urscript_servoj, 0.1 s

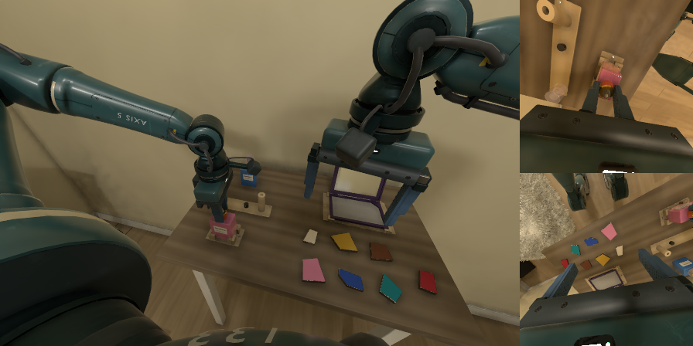R joints 107 13 -78 101 -70 101 -88, 352 14 1016, 0 0 -100, 0 100 0, 110. L joints -34 122 29 132 -75 66 -15, 333 268 873, 0 0 -100, -94 -33 0, 25. Torso joints 286. Base. Camera 106 40 1228, 71 37 -60, 47 -88 0
servoj([1.8755, 0.2241, -1.3678, 1.7564, -1.2216, 1.7704, -1.5424]) # right
rq_move(0) # right
servoj([-0.5869, 2.1342, 0.5081, 2.2971, -1.3080, 1.1568, -0.2588]) # left
rq_move(198) # left
set_torso([0.286])
set_base([0.000, 0.000, 0.0000])

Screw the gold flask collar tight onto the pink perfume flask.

rq_move(173) # left
